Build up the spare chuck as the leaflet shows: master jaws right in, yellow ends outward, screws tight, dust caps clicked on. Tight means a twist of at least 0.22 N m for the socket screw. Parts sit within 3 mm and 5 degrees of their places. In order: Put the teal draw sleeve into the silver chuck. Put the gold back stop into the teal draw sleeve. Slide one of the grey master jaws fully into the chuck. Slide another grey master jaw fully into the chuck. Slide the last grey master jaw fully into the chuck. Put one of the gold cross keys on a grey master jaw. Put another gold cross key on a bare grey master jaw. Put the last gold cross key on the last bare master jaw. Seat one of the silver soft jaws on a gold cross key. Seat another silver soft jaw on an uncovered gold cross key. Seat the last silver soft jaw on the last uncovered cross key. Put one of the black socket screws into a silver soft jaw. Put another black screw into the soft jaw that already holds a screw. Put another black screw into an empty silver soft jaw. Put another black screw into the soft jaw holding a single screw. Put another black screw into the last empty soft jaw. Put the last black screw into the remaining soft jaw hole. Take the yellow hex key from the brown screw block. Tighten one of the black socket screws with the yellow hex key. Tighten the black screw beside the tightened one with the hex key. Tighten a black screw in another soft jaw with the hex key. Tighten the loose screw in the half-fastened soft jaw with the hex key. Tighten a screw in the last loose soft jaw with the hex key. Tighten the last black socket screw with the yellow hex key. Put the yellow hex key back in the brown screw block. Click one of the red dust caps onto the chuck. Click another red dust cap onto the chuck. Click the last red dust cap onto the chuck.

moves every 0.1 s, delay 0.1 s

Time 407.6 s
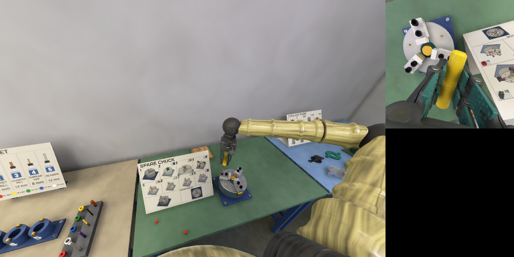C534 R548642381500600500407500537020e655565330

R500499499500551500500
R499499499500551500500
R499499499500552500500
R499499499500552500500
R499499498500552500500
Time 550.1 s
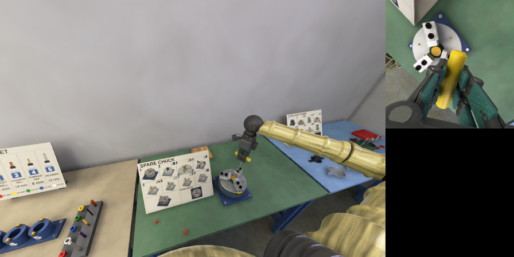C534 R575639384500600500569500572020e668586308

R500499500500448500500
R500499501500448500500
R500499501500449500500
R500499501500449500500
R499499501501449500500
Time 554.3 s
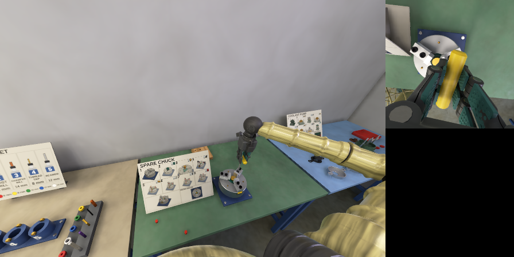C534 R574641384500600500600500497020e668586308

R499500499500551500500
R499500500500552499500
R498500501499552499500
R499500501499552500500
R499500500500552500500
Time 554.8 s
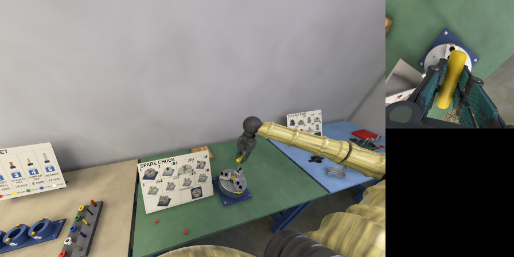C534 R574641384500600500554500416020e668585309

R500500500500552500500
R500500501499551500500
R499499501499544500500
R499497500500520499500
R499494499500499500500
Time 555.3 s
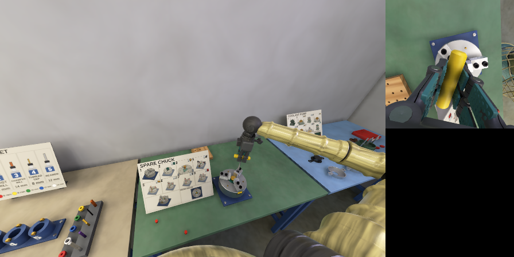C534 R574641385500600500471500404020e668585309

R499493499500484500500
R499495499500467500500
R499498499500454500500
R499499498500449500500
R500500498501449500500
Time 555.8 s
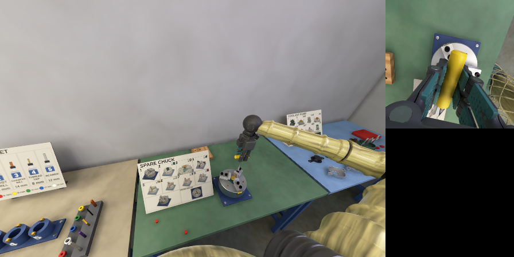C534 R574640384500600500525500403020e668585309

R500499498501449500500
R500499498500448500500
R500499499500448500500
R500500499500449500500
R500499499500449500500
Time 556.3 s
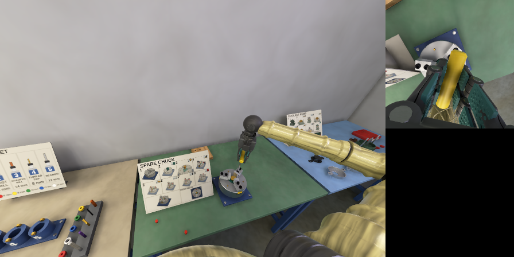C534 R574640384500600500590500457020e668586309

R501499499500448500500
R501499499501448500500
R500500499501449500500
R500499500500449500500
R500499501500449500500
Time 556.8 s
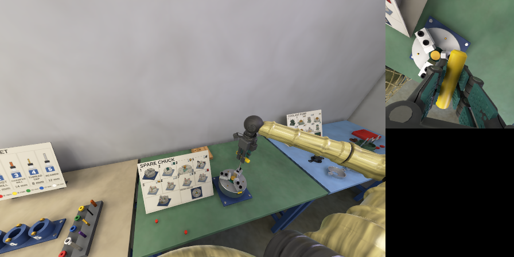C534 R575640384500600501582499558020e668587308

R500499501500448500500
R500500500500448500500
R500499500500449500500
R500499501500449500500
R500499501500448500500
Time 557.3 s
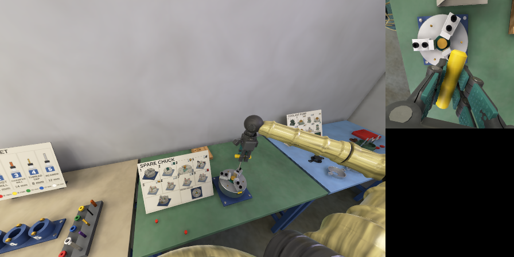C534 R575640384500600500499500600020e668586308

R499499501501448500500
R499499500501449500500
R499499500500449500500
R499500500500448500500
R498500501500448500500
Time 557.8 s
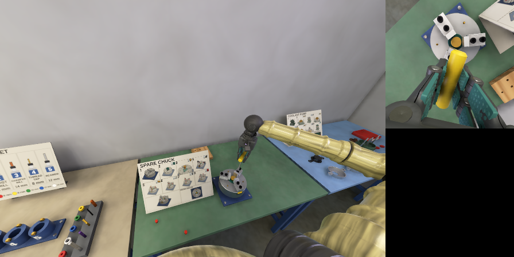C534 R575640385500600500417500556020e668586308

R498499500500449500500
R498499500501449500500
R498499499501452500500
R499499499500470500500
R499499500500489500500
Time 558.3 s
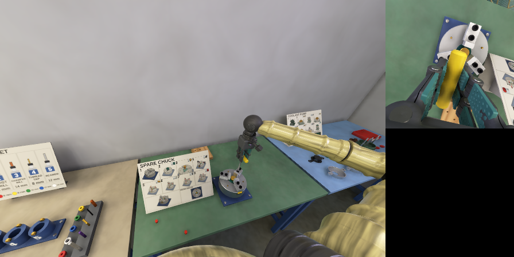C534 R574640385500600500405500469020e668585309

hold
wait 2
R500500499
R499502500500501500500
R499503500
R499503500500501500500
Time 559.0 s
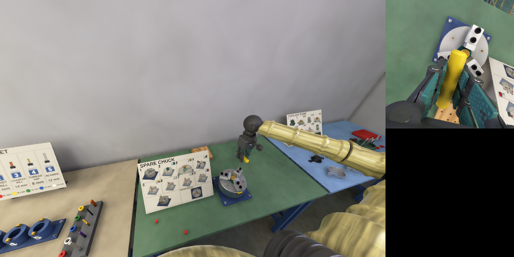C534 R574640385500600500406500465020e668585309

R500502499500505500500
R500501500500513500500
R500500500500529500500
R500499500500543500500
R500499499500550499500
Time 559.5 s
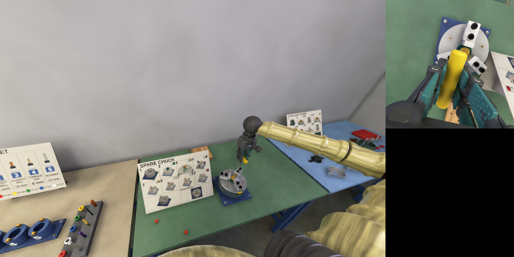C534 R575642385500600500401500488020e668585309

R500499499500552499500
R500499499500552500500
R500499499500551500500
R500499498501551500500
R500499498501552499500
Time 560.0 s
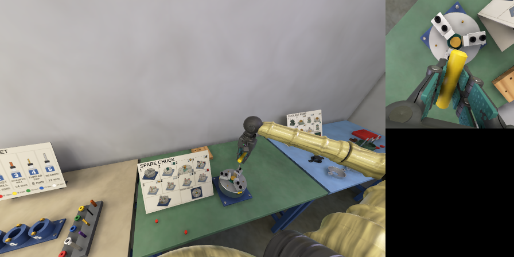C534 R575642385500600500433500574020e668586309

R500499499500552500500
R499499499500552500500
R499499498500552500500
R498499498500552500500
R498499499500552500500
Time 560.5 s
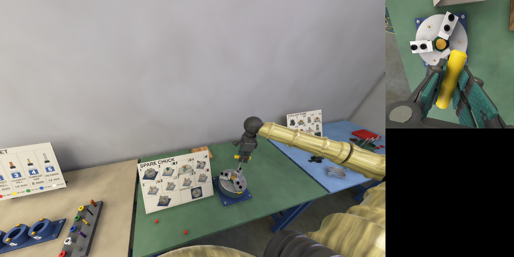C534 R575642384500600500524500597020e668587308

R498499499500551500500
R498499499500551500500
R498499499500552500500
R498499499500552500500
R498499500500551500500
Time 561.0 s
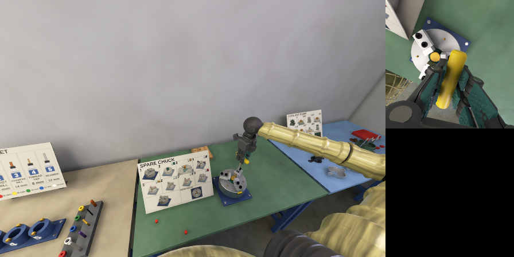C534 R574642384500600500594500535020e668586308

R498499500499551500500
R498499500500552500500
R498499500500552500500
R499499500500552500500
R499499501500552500500
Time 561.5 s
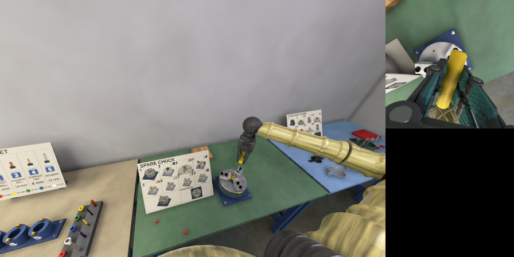C534 R574642384500600500582500443020e668585309

R499499501500552500500
R499499501500552500500
R499499501500551500500
R499499501500550500500
R499497500500533500500
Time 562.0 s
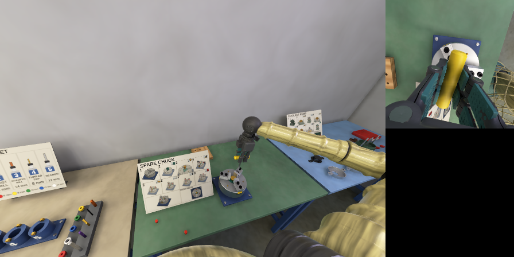C534 R574642385500600500499500400020e668585309

R499495499500508500500
R499493499500492500500
R499495499500475501500
R499498499500459500500
R499499499501451500500
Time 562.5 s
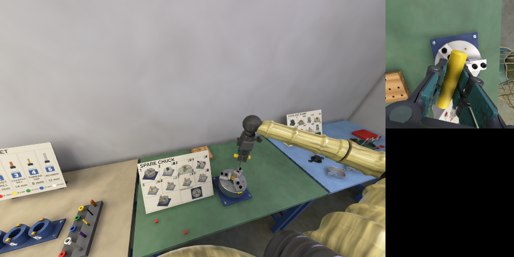C534 R574640385500600500481500402020e668585309

R499499498501449500500
R500499498500449500500
R500499498500449500500
R500499499500449500500
R500499499500449500500
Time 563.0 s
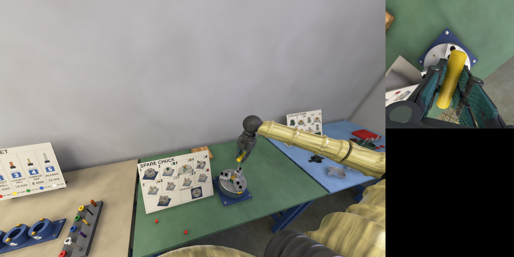C534 R574640384500600500574500432020e668585309

R500499498500449500500
R501499498500448500500
R501499499501448500500
R501499500500449500500
R500500500500449500500
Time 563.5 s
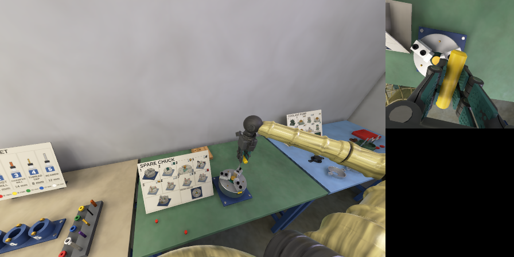C534 R574640384500600500597500522020e668586308

R500500500500448500500
R500499500500448500500
R500499500500449500500
R500499500500449500500
R500499501500449500500
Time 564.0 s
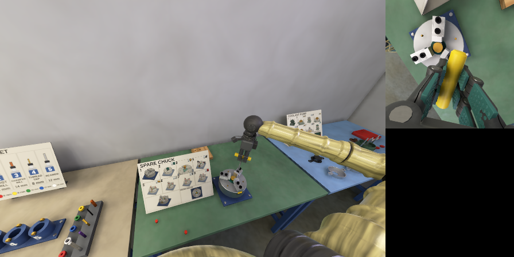C534 R575640384500600500537500593020e668586308

R500499501500448500500
R500499501500448500500
R499499501500449500500
R499499500500449500500
R499500500500448500500
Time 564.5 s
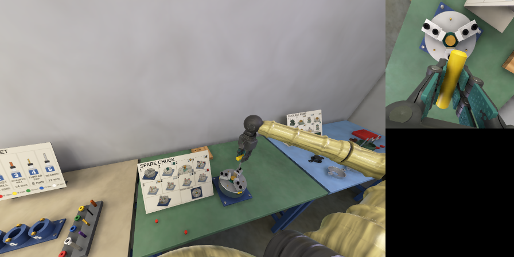C534 R575640385500600500444500583020e668586309

R499500500500448501500
R498499500500449500500
R498499500501449500500
R498499500501448500500
R498499500500460500500
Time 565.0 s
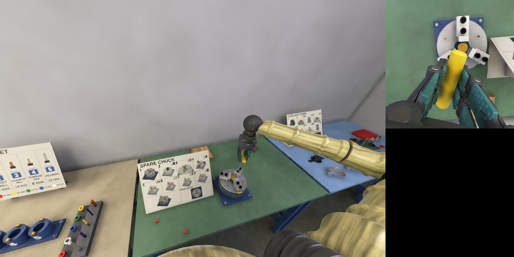C534 R575640385500600500401500511020e668585309

R499499500500481500500
R499499500500495500500
hold
hold
R500500499
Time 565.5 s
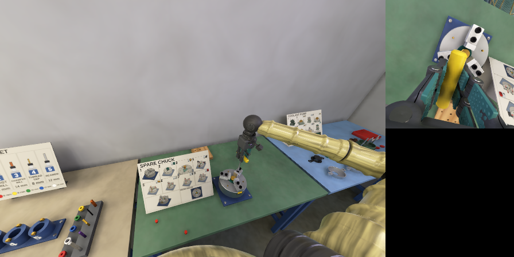C534 R574640385500600500406500465020e668585309

R500502499
R499503499500501500500
R499503499
R499502500500503500500
R500501500500508500500
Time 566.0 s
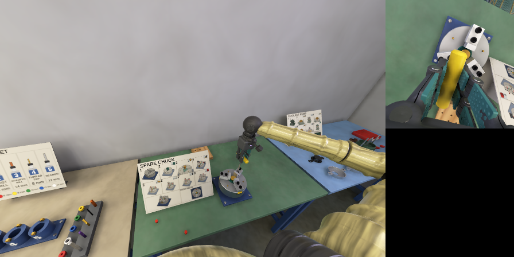C534 R574641385500600500406500466020e668585309

R500500499500520500500
R500499499500537500500
R500499499500548500500
R500499499499551500500
R500499499500551500500
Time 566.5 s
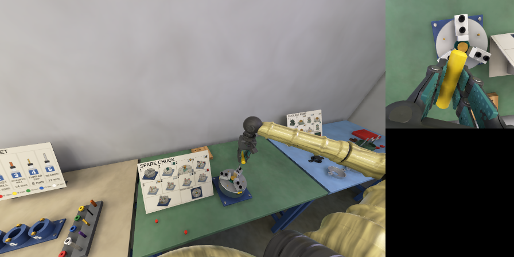C534 R575642385500600500403500525020e668585309

R500499499500551500500
R500499499500552500500
R500499498500552500500
R500499498500552500500
R499499498500551500500
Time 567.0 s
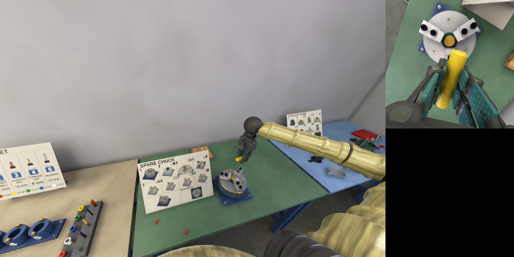C534 R575642384500600500457500590020e668586308

R499499499499551499500
R499499499499552499500
R499499498500552500500
R499499498500551500500
R498499498500551499500
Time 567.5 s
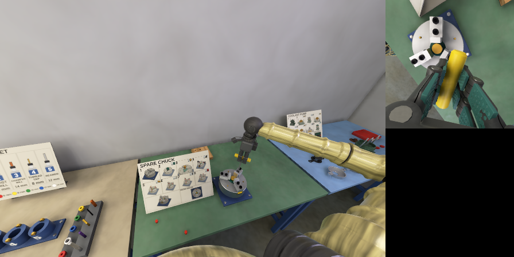C534 R575642384500600500558500581020e669587307

R498499499499552499500
R498499499499552499500
R498499499500552500500
R498499499500552500500
R498499500499545500500
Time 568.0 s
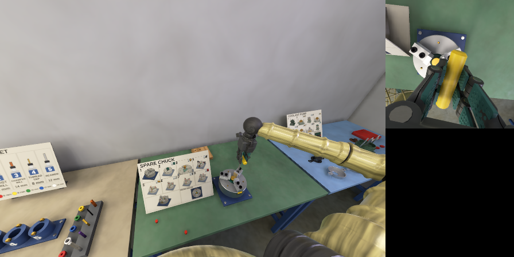C534 R574642384500600501600500497020e668586308

R498499500499536500500
R499499500500530500500
R499499499500528500500
R499499500500527500500
R499499500499527500500
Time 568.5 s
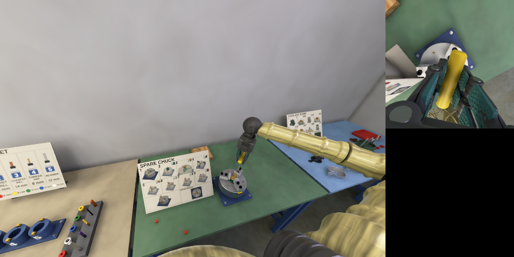C534 R574642384500600501579500438020e668586309

R499499500499528500500
R499499500500528500500
R499499500500528500500
R499499500500528500500
R499499500500527500500
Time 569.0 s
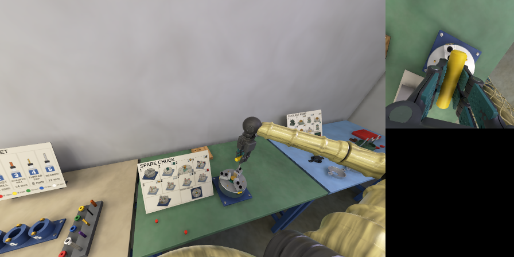C534 R574642384500600500537500407020e668585309

R499499500500527500500
R499499500500528500500
R499499500500528500500
R499499499500495500500
hold
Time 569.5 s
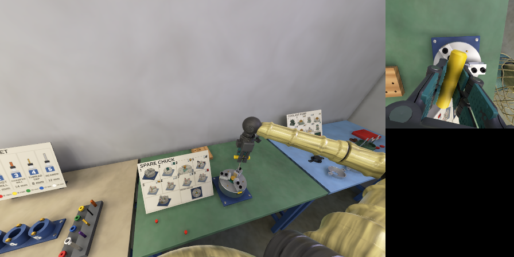C534 R574642385500600501493501400020e668585309

hold
hold
hold
R499499500500504500500
R499499500500508500500
R499499500500509500500
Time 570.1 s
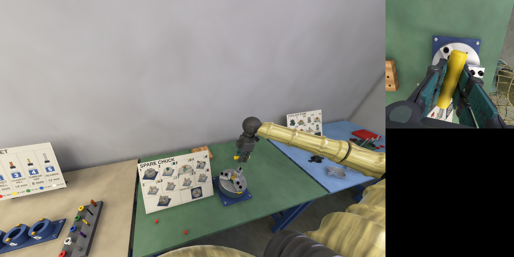C534 R574642385500600500502500400020e668585309

R499499500500509500500
R500499499500508500500
R499499499500507500500
R499499499500507500500
R499499500500508500500
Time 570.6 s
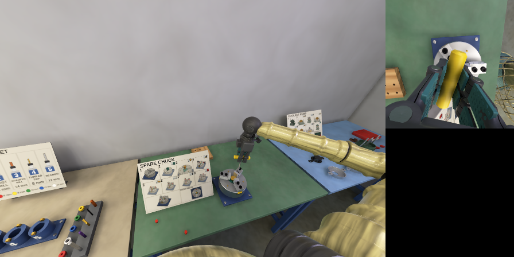C534 R574642385501600501489501401020e668585309

R499499499500498500500
hold
hold
hold
hold
R499499500500491500500
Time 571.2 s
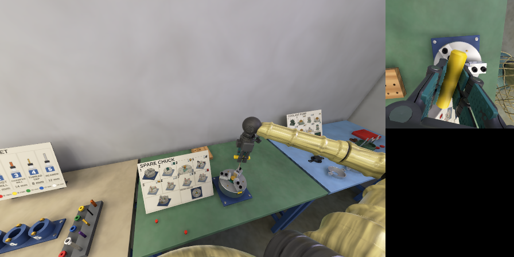C534 R574642384501600501489501401020e668585309

R499497500499484500500
R500495499500488500500
R500493499
R499492499
R499493500500498500500
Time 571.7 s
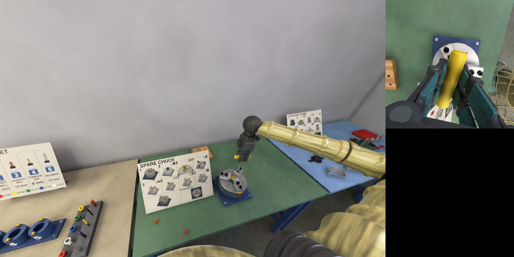C534 R574640384500600501505501400020e668585309

R500496501500491500500
R501498501500481500500
R501499501500467500500
R501499501500456500500
R501499502500452500500
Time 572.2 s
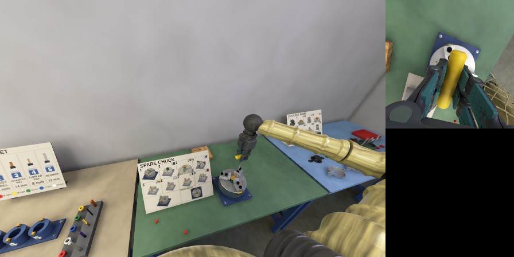C534 R574639385500600500542500409020e668585309

R501499502501451500500
R501499501501450500500
R501499500500449500500
R501499501500449500500
R500499501500450501500
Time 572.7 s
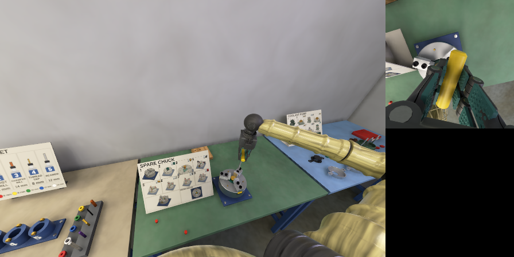C534 R575639386500600500598500480020e668585309

R500499501500450501500
R501499501501450500500
R501499501501449500500
R500499501500449500500
R500499501500450500500
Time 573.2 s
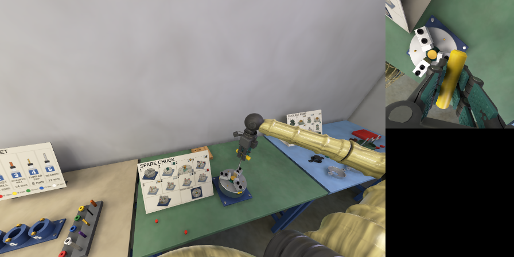C534 R576639387499600500573501568020e668586309

R501499501500450500500
R501499501501449500500
R501499501501449500500
R500499500500450500500
R500499501500450500500
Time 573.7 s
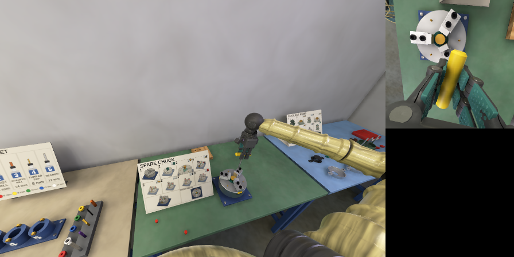C534 R577639388500600500487500599020e668585309

R500500501501450500500
R501499501501449500500
R501499501500449500500
R501499501500450500500
R500499501500450500500
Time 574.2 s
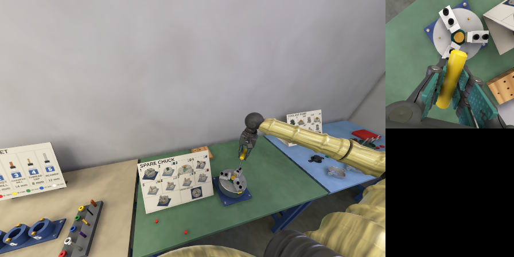C534 R577638388500600500417500556020e668585309

R501499501501449500500
R501499501501450500500
R501499501500454500500
R501499502500460500500
R500499501500471500500
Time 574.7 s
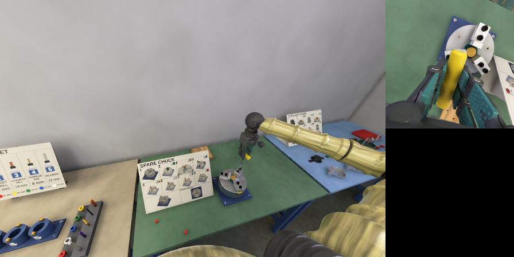C534 R578638389500600500405500467020e668585309

R500499500500481500500
R500499500500490500500
hold
hold
hold
R500501499
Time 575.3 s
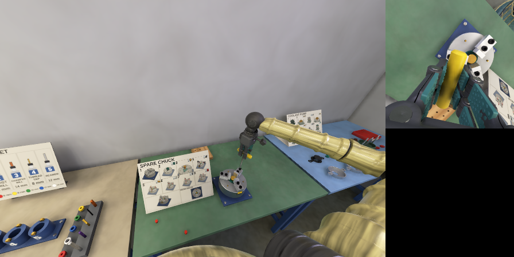C534 R579638390500600500421500439020e668585309

R501503499500501500500
R500503499
R500503500501505500500
R500501500500523500500
R500500499500542500500
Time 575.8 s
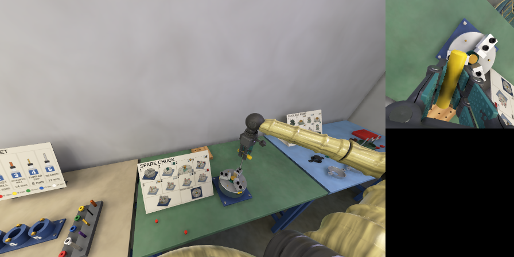C534 R579640390500600500416500446020e668585309

R500500499500550500500
R500500499500552500500
R500500500500552501500
R500500500500552501500
R500500499500552500500
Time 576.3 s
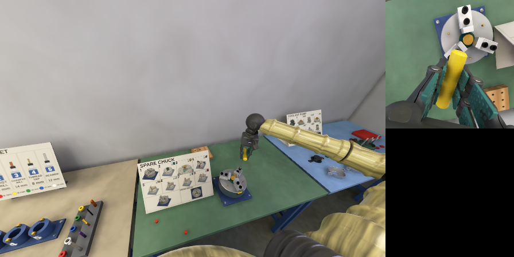C534 R580640390500600500407500536020e668586308

R500501499500552500500
R500501499500552500500
R500501499500552500500
R499500499500552500500
R499500499500551500500
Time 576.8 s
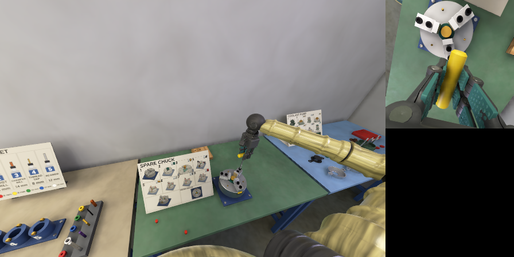C534 R580640389500600500468500595020e668587308

R499500499500550500500
R499500499500550500500
R498500499500549500500
R498500499500549500500
R498500499500550500500
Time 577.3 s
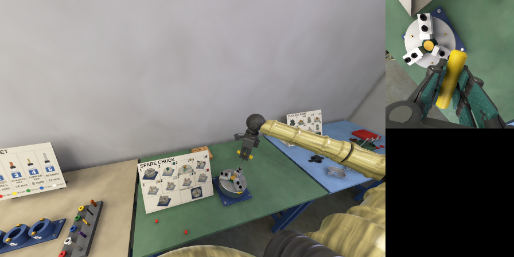C534 R580641389500600500565500576020e668587308

R498500499500550500500
R498500499500550500500
R498500500500550500500
R498500500500550500500
R498500500500549500500
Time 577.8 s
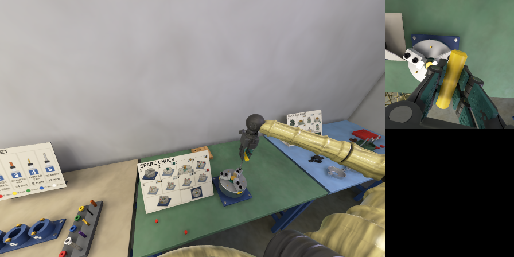C534 R579641389500600500600500501020e668587308

R499500500500549500500
R499500500500550500500
R499500500500552500500
R499500501499552500500
R499500501499552500500
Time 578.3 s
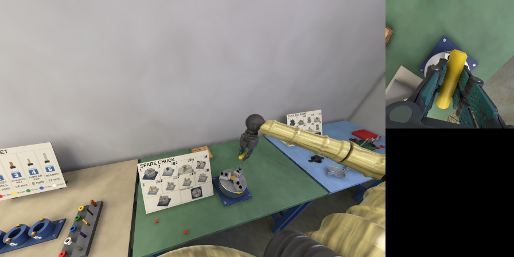C534 R579641389500600501552501414020e668587308

R499500500499552500500
R499500500500552500500
R499499500500546500500
R499497500
R499495500500501500500
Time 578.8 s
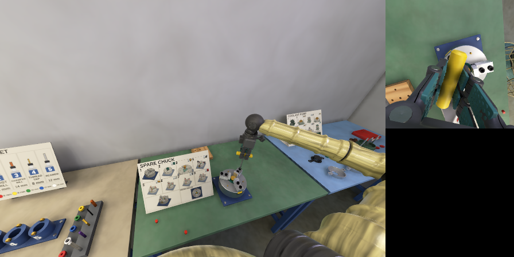C534 R579641389500600501466501406020e668586309

R499493499500485500500
R499495498500468500500
R499498498500455500500
R499499499500450500500
R499499499500449500500
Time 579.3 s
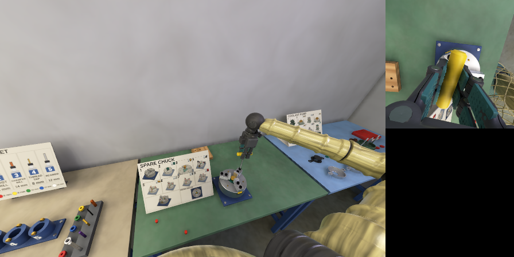C534 R579639389500600500517500402020e668586309

R500500499500449501500
R500499498501449501500
R500499498501448500500
R500499499501448500500
R500499500500449500500
